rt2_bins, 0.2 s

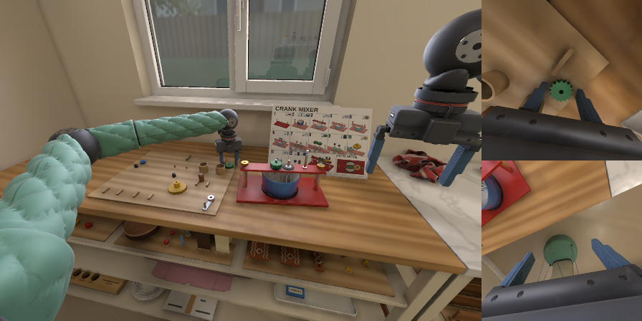R 556 -147 261, 0 0 -100, 0 -100 0, 110. L 841 371 22, 0 0 -100, 59 -80 0, 55. Base. Camera 147 35 458, 82 33 -48, 37 -93 0

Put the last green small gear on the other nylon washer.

0 128 128 128 128 128 128 0 128 128 128 128 128 128 164 128 128 128
